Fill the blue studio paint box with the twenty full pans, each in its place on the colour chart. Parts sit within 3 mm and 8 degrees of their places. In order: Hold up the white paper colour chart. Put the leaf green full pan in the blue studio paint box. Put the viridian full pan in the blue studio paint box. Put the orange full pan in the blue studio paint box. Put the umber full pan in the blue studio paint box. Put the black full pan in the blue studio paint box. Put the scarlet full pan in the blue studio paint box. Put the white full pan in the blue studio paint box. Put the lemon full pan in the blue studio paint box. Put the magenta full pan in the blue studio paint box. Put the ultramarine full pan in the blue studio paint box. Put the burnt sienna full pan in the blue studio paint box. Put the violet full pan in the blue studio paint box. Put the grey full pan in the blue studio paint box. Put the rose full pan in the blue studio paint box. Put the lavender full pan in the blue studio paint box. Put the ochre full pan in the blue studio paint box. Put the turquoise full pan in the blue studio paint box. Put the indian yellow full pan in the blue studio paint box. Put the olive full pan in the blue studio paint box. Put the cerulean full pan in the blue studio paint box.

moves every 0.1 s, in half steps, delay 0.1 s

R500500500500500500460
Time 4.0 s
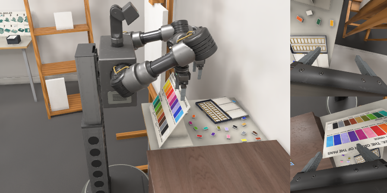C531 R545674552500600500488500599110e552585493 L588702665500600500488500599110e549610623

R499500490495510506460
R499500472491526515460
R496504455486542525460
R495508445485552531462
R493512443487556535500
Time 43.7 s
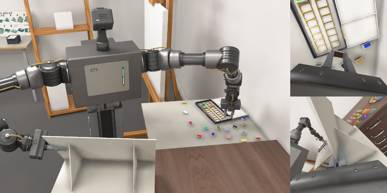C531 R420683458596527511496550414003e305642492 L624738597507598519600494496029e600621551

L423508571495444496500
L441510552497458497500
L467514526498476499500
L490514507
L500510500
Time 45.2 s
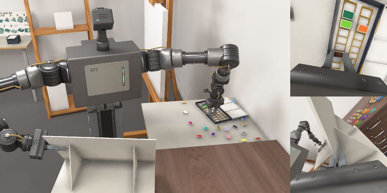C531 R419683459596527511496550414003e305642492 L609745610499598521594494534029e603626560

L500506500509500513500
hold
hold
L500500500
hold
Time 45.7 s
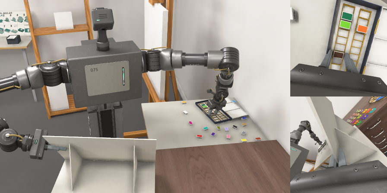C531 R420683459596527511496550413003e305642492 L609746610491596526594500534038e603627558

hold
hold
hold
L498482499
L501466496500502500500
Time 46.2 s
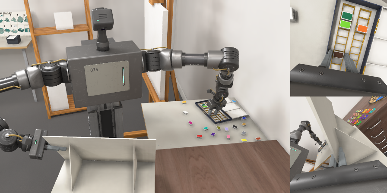C531 R420683459596527511496550413003e305642492 L609746610491596526594500534038e603626557

L515468484496518499500
L530482467492536498500
L541486453488548499500
L547486445485556500500
L550490442485560500500
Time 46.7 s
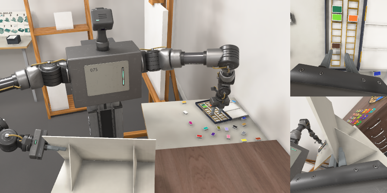C531 R420683458596527511496550414003e305642492 L616739602498598521600500507038e600621552

L552492442487562501500
L550496442487560502500
L550498442486560504500
L548502443486558506500
L547506447488558507500
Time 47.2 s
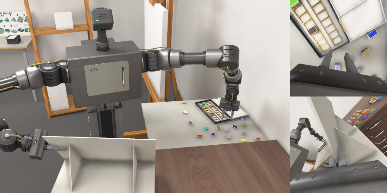C531 R419683458596527511496550414003e305642492 L628738587504600509590500456038e599621549

L539510453490550505500
L532510461492538506500
L516514480497520503500
L504516493
L500510500
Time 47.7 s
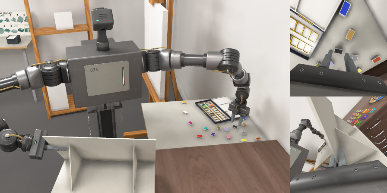C531 R420683458596527511496550414003e305642492 L637740576500600500566500425038e601626550

hold
hold
hold
L498516501
L496530501
L497528503
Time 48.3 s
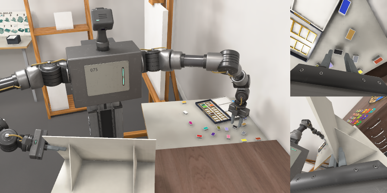C531 R419683458596527511496550414003e305642492 L637743576500600500566500425038e601628550

L499516502
hold
hold
L499498502500500500487
hold
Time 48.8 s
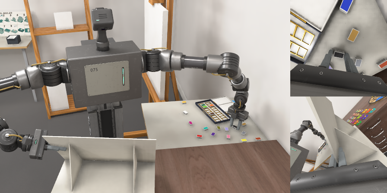C531 R420683459596527511496550414003e305642492 L637747576500600500566500425038e601632551

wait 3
L500500500500500500495
hold
hold
L500482500
L498466501500496500500
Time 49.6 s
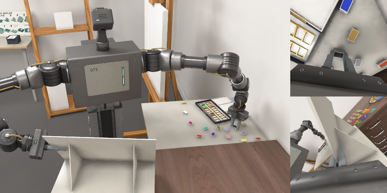C531 R420683459596527511496550414003e305642492 L637746577500600500566500425029e601631551

L486466511498482501500e499458512
L474476524496466501500e503464526
L465482534494452500500
L462486539492444500500
L459488540492440500500
